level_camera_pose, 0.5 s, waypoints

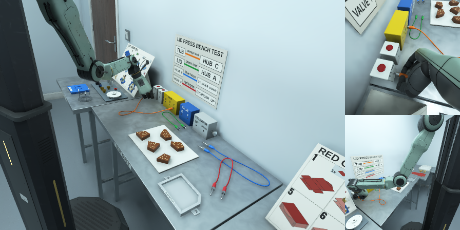R -96 611 1342, 26 80 53, 44 39 -81, 0, tips 23 41 128, 25 67 131, 8 54 76, -14 51 68. Base. Camera 641, 4 49 87, 100 -8 0
R476653585526580553544539419000t500500500i500500500m500500500r500500500 B500500500

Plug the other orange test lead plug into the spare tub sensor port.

R477652586526580553544539419000t504527483i506475482m500500501r500500501
